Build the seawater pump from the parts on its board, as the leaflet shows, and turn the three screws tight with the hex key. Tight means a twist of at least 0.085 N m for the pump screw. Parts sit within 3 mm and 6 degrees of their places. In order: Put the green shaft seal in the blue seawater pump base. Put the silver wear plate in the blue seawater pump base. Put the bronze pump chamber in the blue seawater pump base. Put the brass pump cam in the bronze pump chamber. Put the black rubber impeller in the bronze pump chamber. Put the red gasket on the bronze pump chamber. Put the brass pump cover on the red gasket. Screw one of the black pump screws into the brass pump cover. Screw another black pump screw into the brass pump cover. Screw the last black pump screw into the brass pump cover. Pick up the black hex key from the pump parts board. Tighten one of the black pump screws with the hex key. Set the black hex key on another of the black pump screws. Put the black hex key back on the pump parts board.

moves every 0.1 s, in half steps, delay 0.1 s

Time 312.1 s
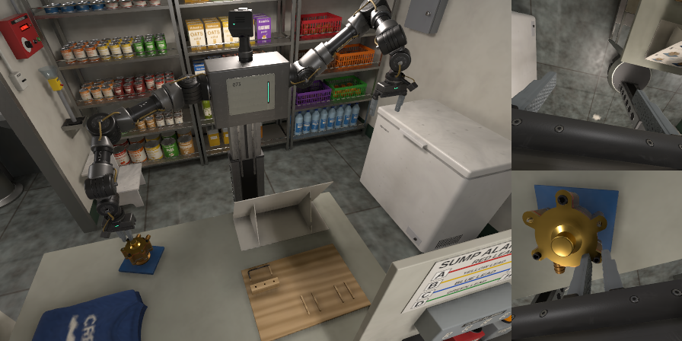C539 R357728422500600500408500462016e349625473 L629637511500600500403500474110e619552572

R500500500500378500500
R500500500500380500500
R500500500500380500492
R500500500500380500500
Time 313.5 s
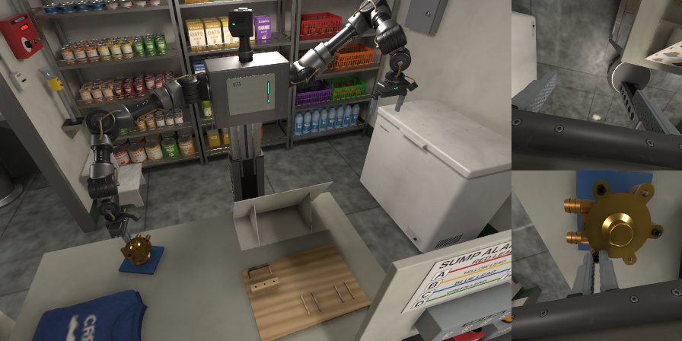C539 R357728422500600500511500401009e350622472 L629637511500600500403500474110e619552572

R500498500500620500500
R500498500500622500500
R500500500500622500500
R500500500500620500500e498506501
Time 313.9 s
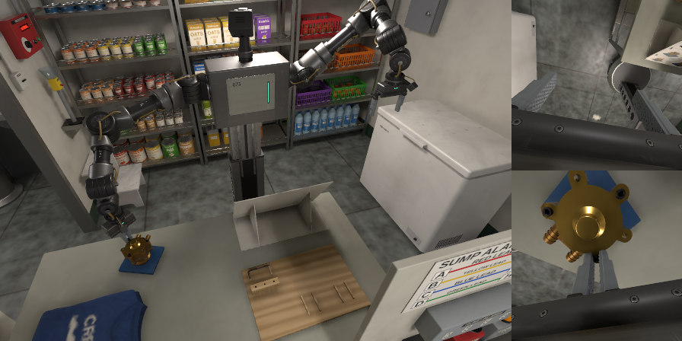C539 R357728422501600500427501432009e349625473 L629637511500600500403500474110e619552572

R500500500501620502500
R500500500501620502500
R500500500500622500500
R500500500500622500500
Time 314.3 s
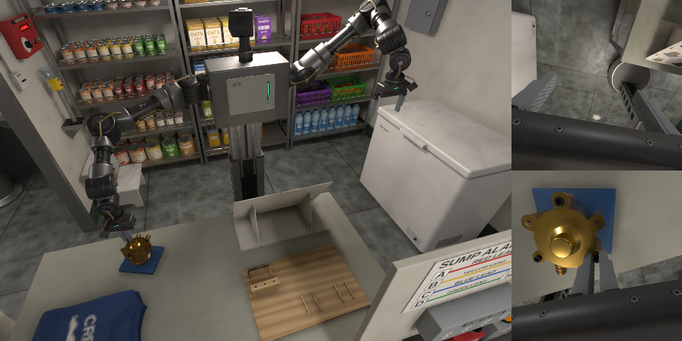C539 R357728422500600500400500509009e349627474 L629637511500600500403500474110e619552572

R500500500500620500500
R500500500500620500500
R500500500500620500500
R500500500500620500500e499502503
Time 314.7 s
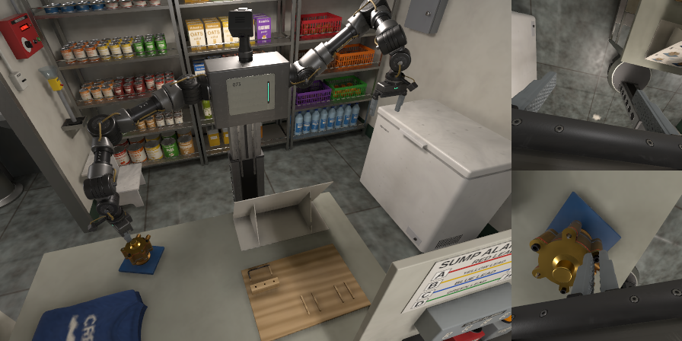C539 R357728422500600500432500573009e348629475 L629637511500600500403500474110e619552572

R500500500500620500500
R500500500500620500500
R500500500500620500500
R500500500500620500500
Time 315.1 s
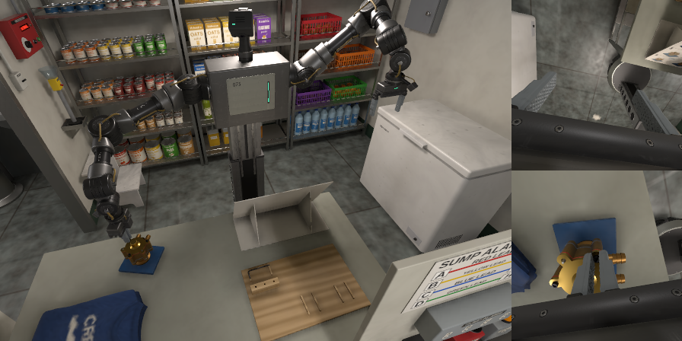C539 R357728422500600500518500598009e348630476 L629637511500600500403500474110e619552572

R500500500500620500500
R500500500500620500500
R499500498502622499500
R499500498500620500500
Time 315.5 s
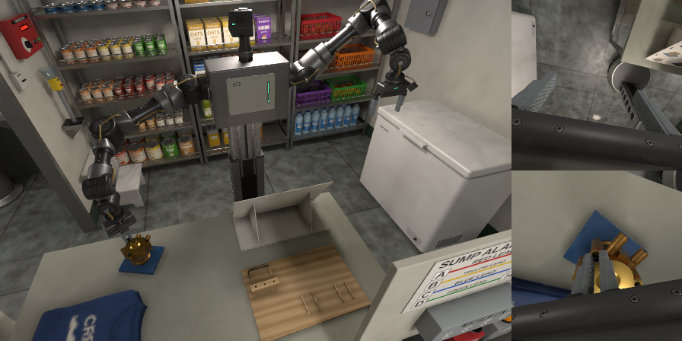C539 R357728423500600500585500553009e348633476 L629637511500600500403500474110e619552572

R499500498500622500500e501504502
R499500498500622500500
R499500498500620500500
R499500498500618500500
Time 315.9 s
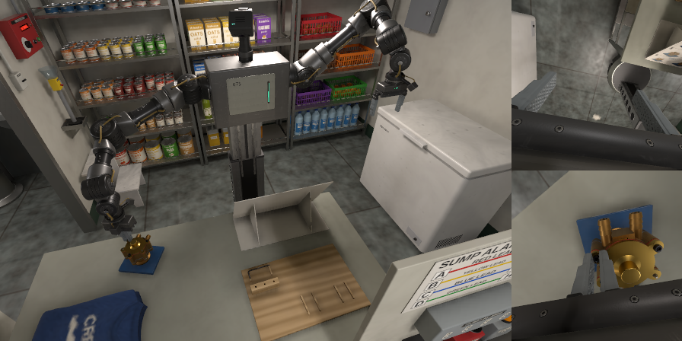C539 R357728422500600500598500482010e349634476 L629637511500600500403500474110e619552572

R500500500500614500510
R501500502500576500500
hold
hold
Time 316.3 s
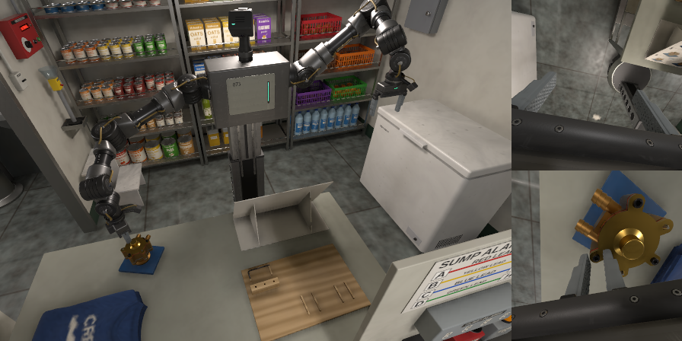C539 R357728422500600500561500421020e349636477 L629637511500600500403500474110e619552572

hold
hold
R500494500
R500486500
R500474500
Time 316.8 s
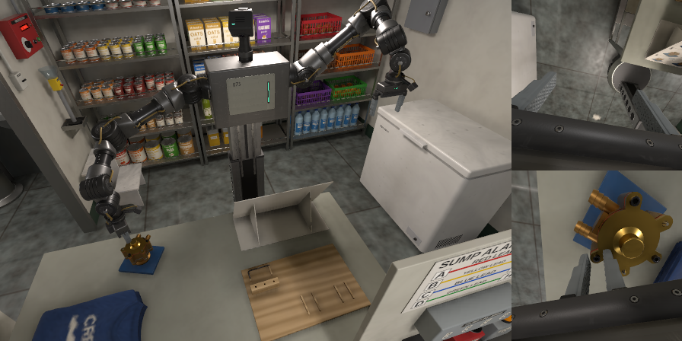C539 R357728422500600500561500421020e349636477 L629637511500600500403500474110e619552572

R500464500
R500456500
R500458500
R501468502
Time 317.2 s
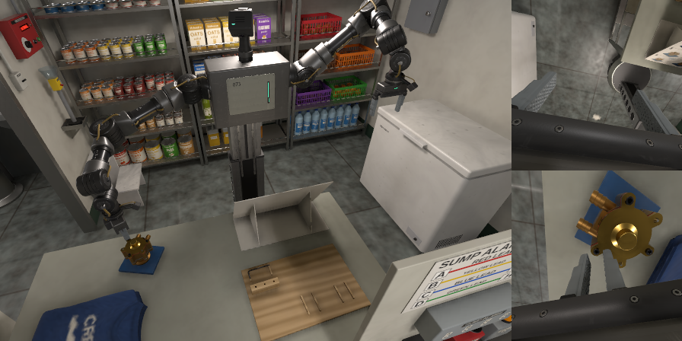C539 R357720422500600500561500421020e347632478 L629637511500600500403500474110e619552572

R500480500500494500500
R500490500500456500500
R500496500500414500500
R500498500500390500500e498484496
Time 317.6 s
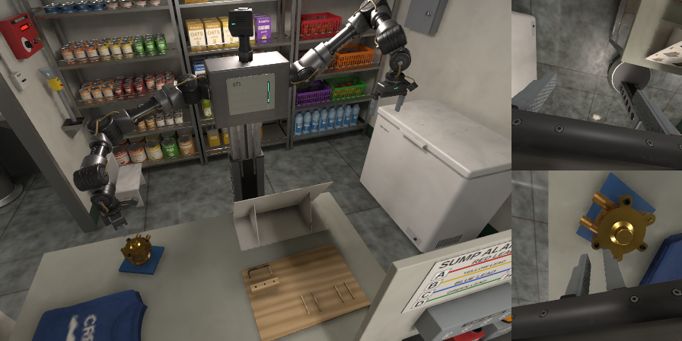C539 R357716422500600500569500427020e346631478 L629637511500600500403500474110e619552572

R500500500500384500500
R500500500500382500500
R500500500500384500500
R500500500500384500500
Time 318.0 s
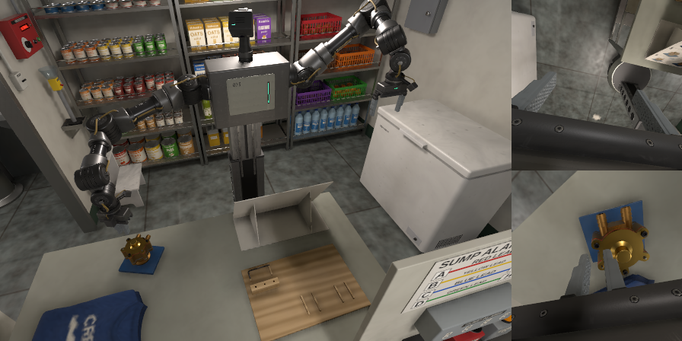C539 R357716422500600500600500497020e346628478 L629637511500600500403500474110e619552572

R500498500500382500500
R501500502500382500500
R500500500500382500500
R500500500500382500500
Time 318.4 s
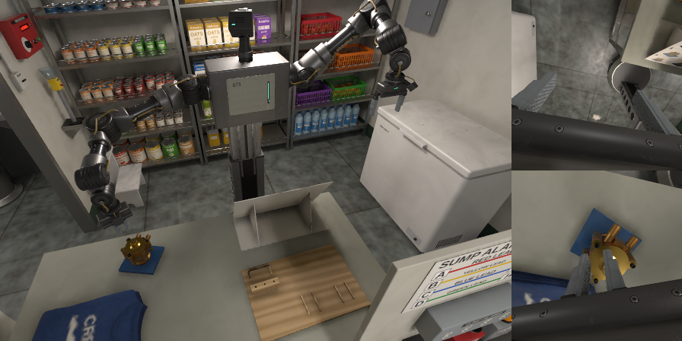C539 R357716422500600500571500570020e346628478 L629637511500600500403500474110e619552572

R500500500500384500500
R500500500500382500500
R500500500500382500500e500488500
R500498500500384500500
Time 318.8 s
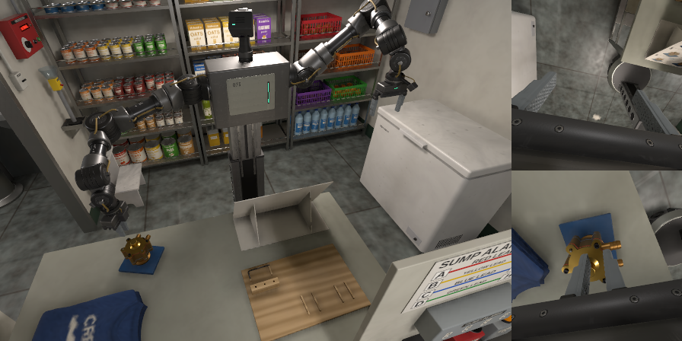C539 R357716422500600500498500600020e346627477 L629637511500600500403500474110e619552572

R500498500500384500500
R500500500499384498500
R500500500499382498500
R500500500498382501500
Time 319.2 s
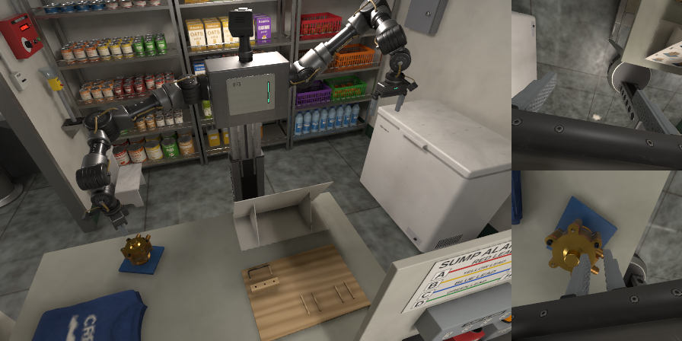C539 R357716422501600500420500560020e346625477 L629637511500600500403500474110e619552572

R501500502498384501500
R501500502500384500500
R500500500500382500500e501490497
R499498498500382500500
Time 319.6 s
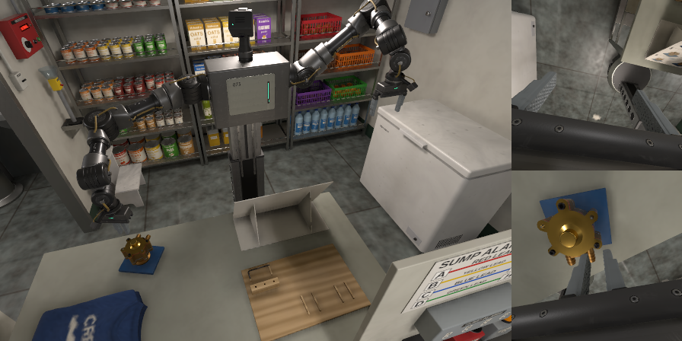C539 R357716423500600500400500494020e346624477 L629637511500600500403500474110e619552572

R500498500500390500505
R501500502499426498500
R502502504496468495500
R504504505492490491500
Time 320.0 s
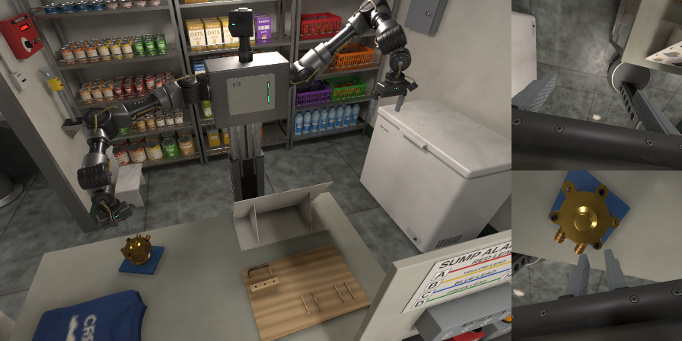C539 R357716422500600500428500431025e346622477 L629637511500600500403500474110e619552572

R506504508489494485500
R509504511486492478500
R510506513482490473500
R513506514479490472500
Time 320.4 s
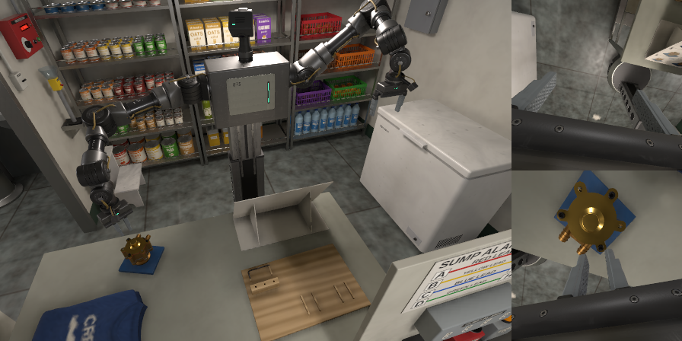C539 R358717424510599493433502426025e342622483 L629637511500600500403500474110e619552572

R513506516478488470500
R514506518480488469500
R512506519480488469500
R514504518478488470500
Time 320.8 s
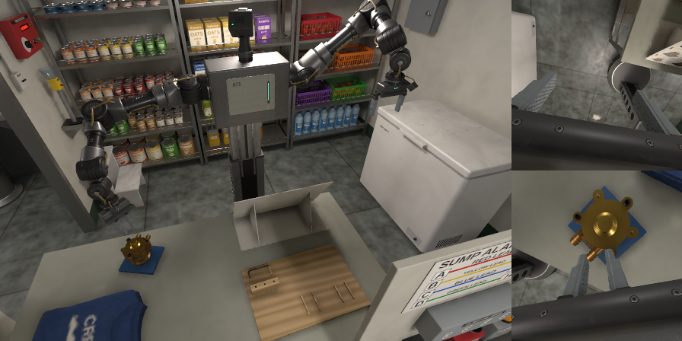C539 R361719427533593481441504420025e335621495 L629637511500600500403500474110e619552572

R514504518478488468500
R512504517478488468500
R512504517478488470500
R512502517478488470500
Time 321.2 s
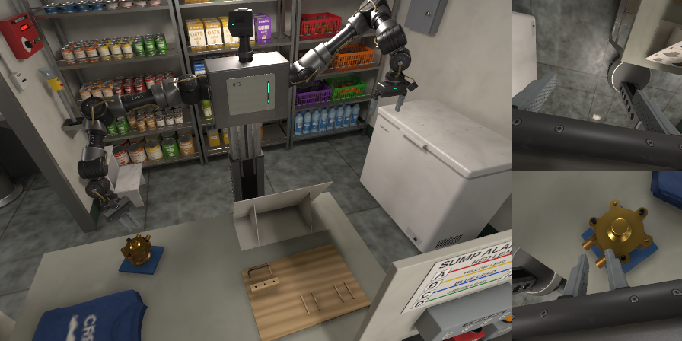C539 R364719430550582472447503415025e333621499 L629637511500600500403500474110e619552572

R512502517481488471500
R509502516483490475500
R507500512485492480500
R505500511490494487500
